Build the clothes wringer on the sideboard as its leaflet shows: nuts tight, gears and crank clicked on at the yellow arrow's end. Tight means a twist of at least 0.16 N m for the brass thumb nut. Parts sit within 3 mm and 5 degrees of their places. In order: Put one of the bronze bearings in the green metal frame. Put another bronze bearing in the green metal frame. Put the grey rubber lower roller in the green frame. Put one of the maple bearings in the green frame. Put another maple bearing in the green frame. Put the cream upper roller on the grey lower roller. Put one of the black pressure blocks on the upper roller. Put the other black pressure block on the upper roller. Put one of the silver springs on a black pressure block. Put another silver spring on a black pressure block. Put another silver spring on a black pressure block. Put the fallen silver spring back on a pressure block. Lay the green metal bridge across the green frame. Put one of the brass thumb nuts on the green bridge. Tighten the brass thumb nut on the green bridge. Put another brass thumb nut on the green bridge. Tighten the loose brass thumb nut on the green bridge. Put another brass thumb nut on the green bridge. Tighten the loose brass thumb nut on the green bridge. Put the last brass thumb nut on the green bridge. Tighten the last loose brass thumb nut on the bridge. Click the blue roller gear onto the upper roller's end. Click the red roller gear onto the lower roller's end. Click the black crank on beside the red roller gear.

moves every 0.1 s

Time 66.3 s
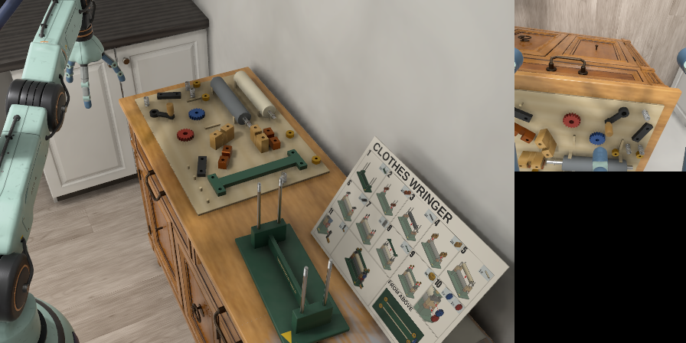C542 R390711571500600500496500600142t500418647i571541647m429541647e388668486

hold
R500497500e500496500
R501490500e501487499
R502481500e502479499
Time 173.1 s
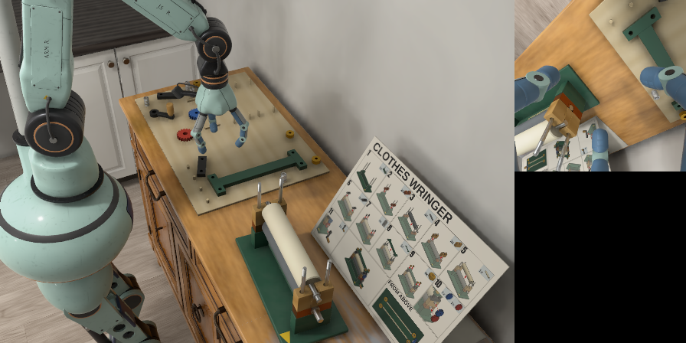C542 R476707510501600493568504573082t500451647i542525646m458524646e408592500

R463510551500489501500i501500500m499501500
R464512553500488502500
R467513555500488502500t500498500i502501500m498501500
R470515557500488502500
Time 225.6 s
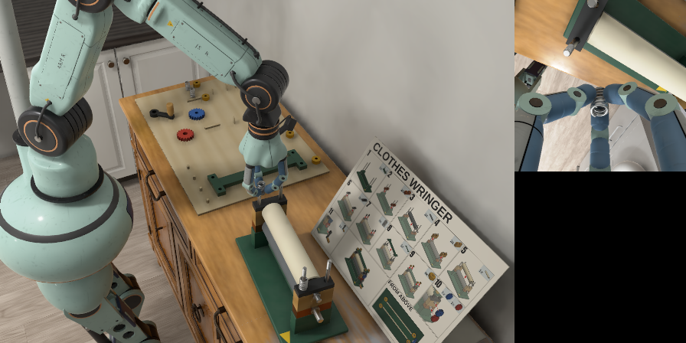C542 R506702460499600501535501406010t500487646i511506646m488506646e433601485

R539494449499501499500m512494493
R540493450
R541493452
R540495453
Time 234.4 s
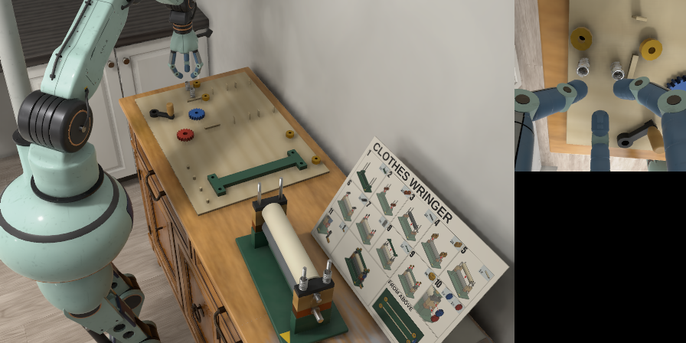C542 R445745642500600499505499400029t500478646i520511647m481511647e421636570

R499520522
R500517510
R500509503
R500503501
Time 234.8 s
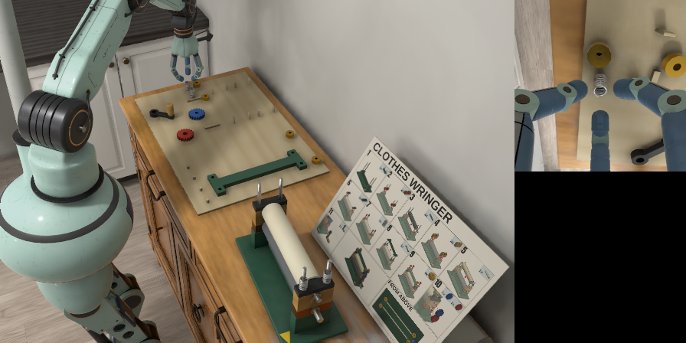C542 R445750646500600499504499400029t500478646i520511647m481511647e421645575

hold
hold
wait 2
R499511498
R498521497500499500500
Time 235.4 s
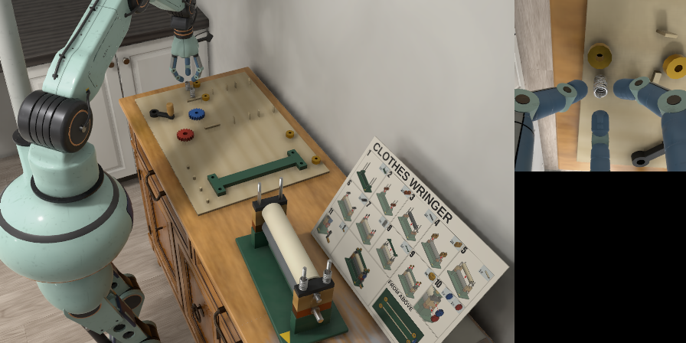C542 R445752646500600500504500400029t500478646i520511647m481511647e422645575

R498520498
R499514500t500505501i494497500m505497500
R500507500t500502500i498499499m502499499
Rt500504498i493496497m507496497
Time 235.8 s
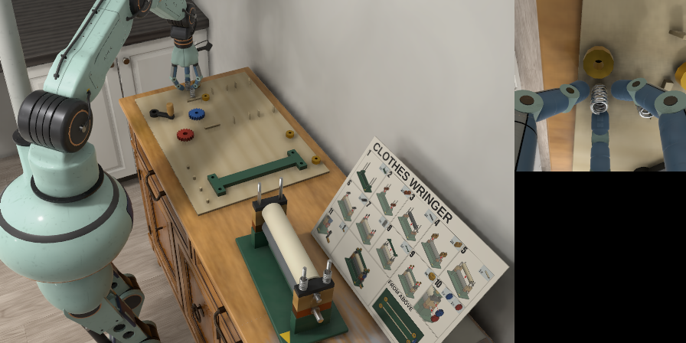C542 R444759646500600500505500400023t500481647i517510647m483510647e422649577

Rt500505500i495497500m504497500
Rt500504501i497499501m503498501
Ri498499501
R500501500t500501499m501499499
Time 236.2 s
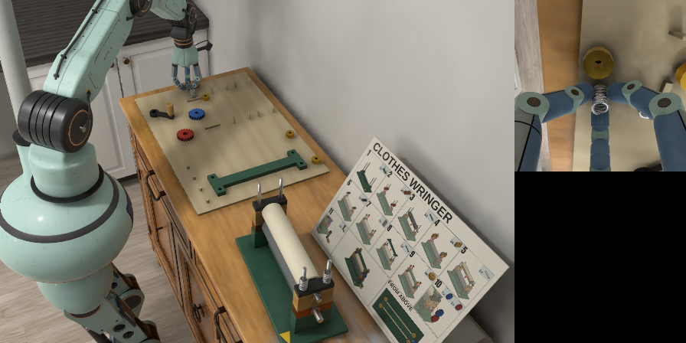C542 R444759646500600500505500400016t500484647i513508647m486508647e422648576

Rt500505497i493496496m507496496
Rt500509495i489493493m512494493
Rt500510495i487492492m513493493
Ri488493493
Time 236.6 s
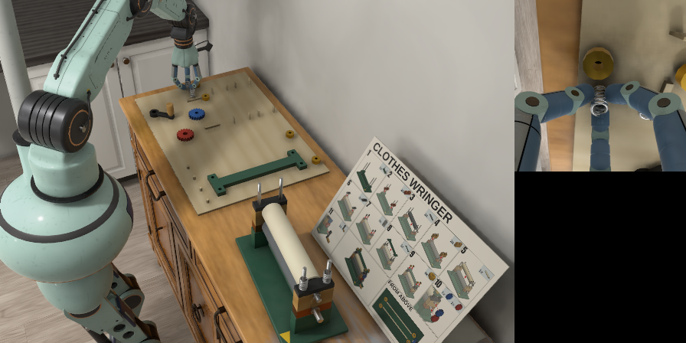C542 R444759646500600500505500400013t500485646i512507645m488507645e422649577

hold
Rm511493494
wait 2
R500492500
R500483500
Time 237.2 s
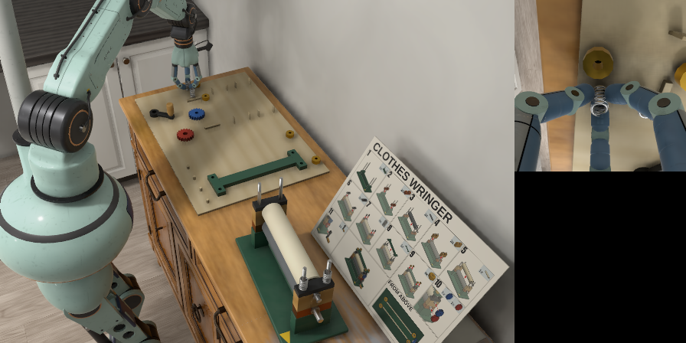C542 R444758646500600500505500400013t500485646i512507645m488507645e422648576

R502474495
R505470488500501500500
R510474472
R514481456500502501500
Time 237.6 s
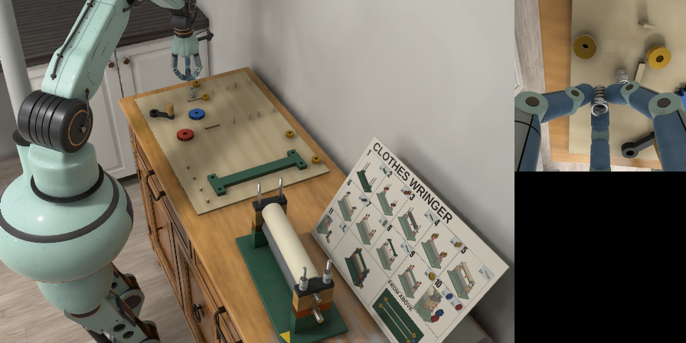C542 R447746640500600500504500400013t500485646i512507645m488507645e422637570

R518483447500502501500
R521482443500502500500
R521483441499502500500
R520484441499502500500
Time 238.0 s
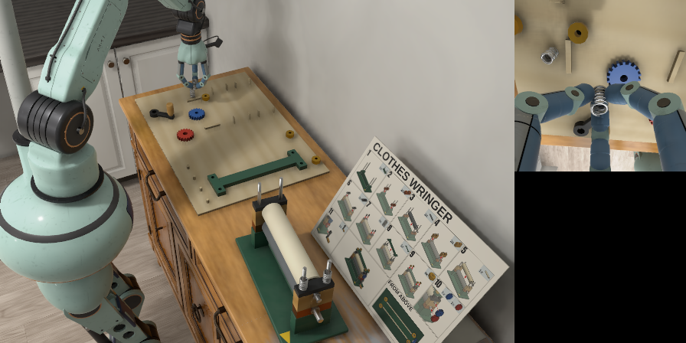C542 R455739615500600501501501400013t500485646i512507645m488507645e426620555

R520484442499502500500
R521483443499502500500
R521483442499502500500
R521482441499502500500
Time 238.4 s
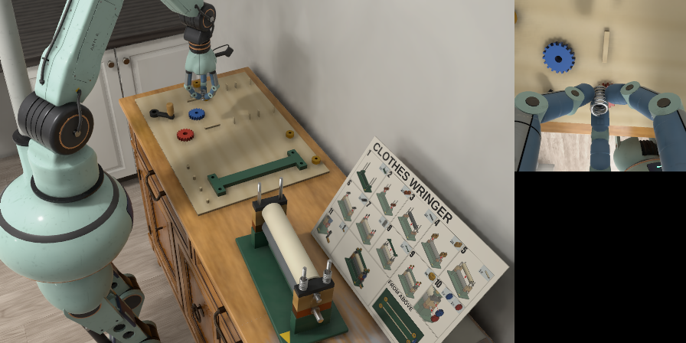C542 R463732590500600502498502400013t500485646i512507645m488507645e427609538

R520483441498503500500
R520484440
R520484441499502500500
R521484441499502500500
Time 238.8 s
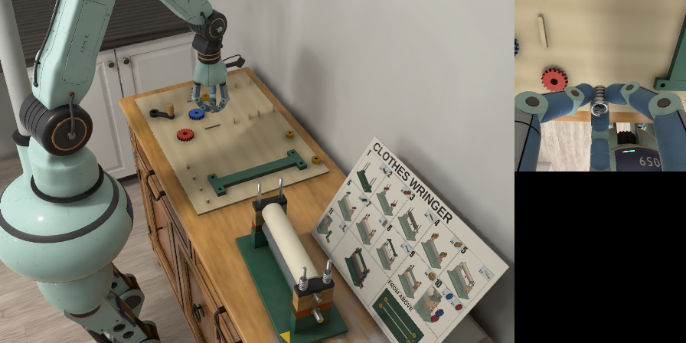C542 R472724564500600501494501400013t500485646i512507645m488507645e425601522

R520484442499502500500
R520483443499502500500
R522482443499502500500
R523481442498502500500
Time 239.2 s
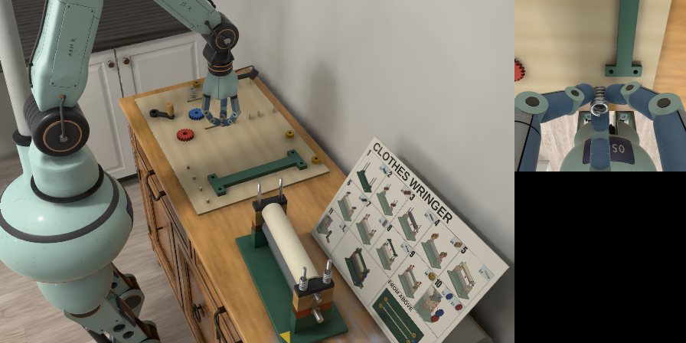C542 R480717539500600502491502400013t500485646i512507645m488507645e422597510

R522481442498502500500
R520482442499502500500
R520483442499503500500
R521482441i489492494
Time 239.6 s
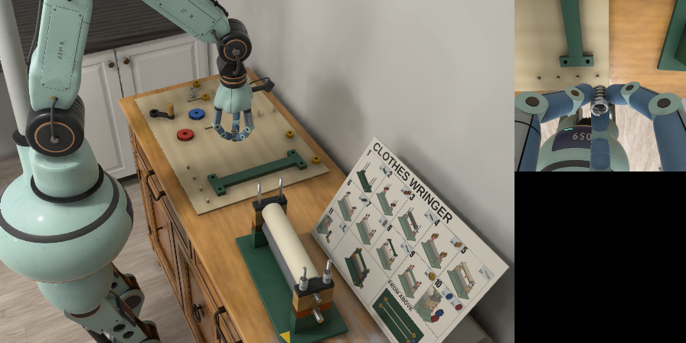C542 R489709514499600502487501401013t500485646i512507645m488507645e420595502

R522482441499502500500
R521483441499502500500
R521485443498502500500
R521486446498502500500
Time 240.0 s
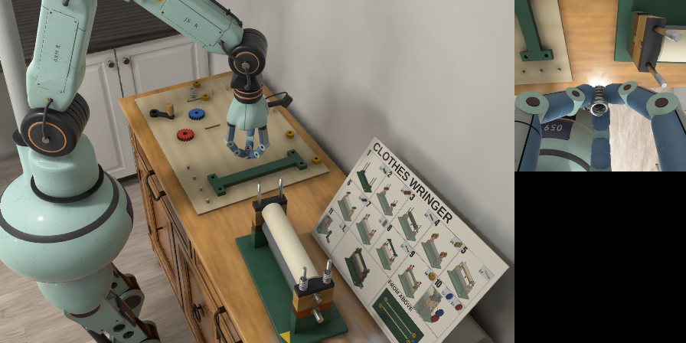C542 R497702489499600501484501401009t500486645i511505645m490507645e422596496

R517493456499502500500
R512502468i491496495m507494495
R507509482
R503512494
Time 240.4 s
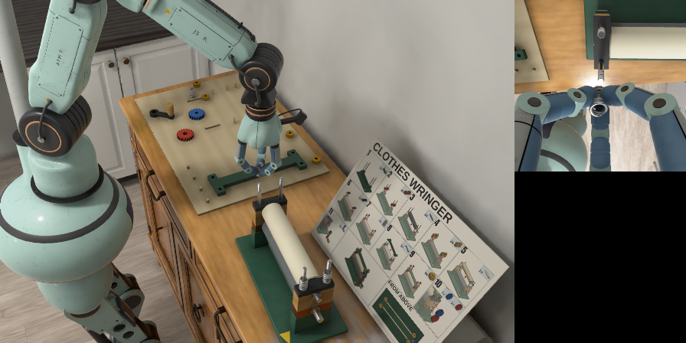C542 R502702474499600501482501402005t500488644i509504644m491505644e428598491

R501509499
hold
hold
hold
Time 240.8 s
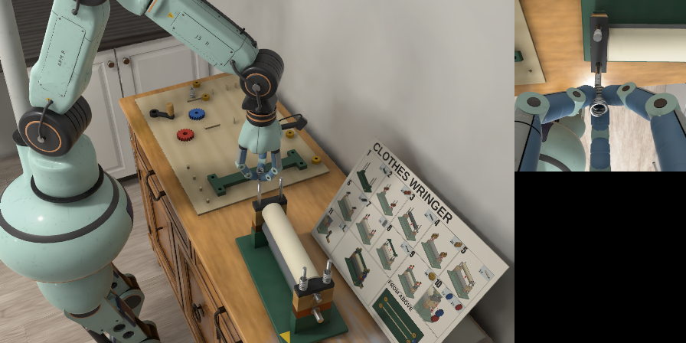C542 R503704474499600501482500402008t500487645i510505645m490506644e429599491

R500506501500501498500
R500512501
R500511501501500499500
R501508501501500499500
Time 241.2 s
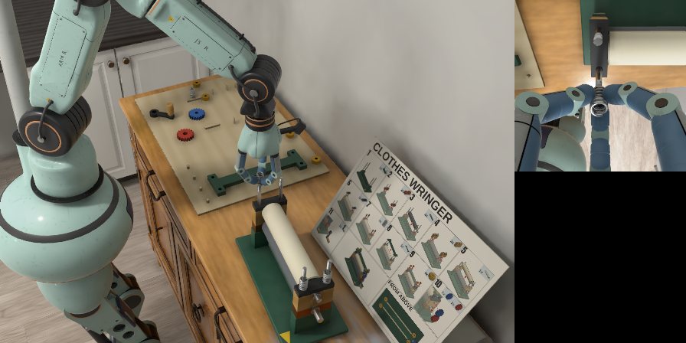C542 R503708474501600501482501402010t500486645i511505645m489506645e430599491

R500504500i490495494m509492495
hold
hold
hold
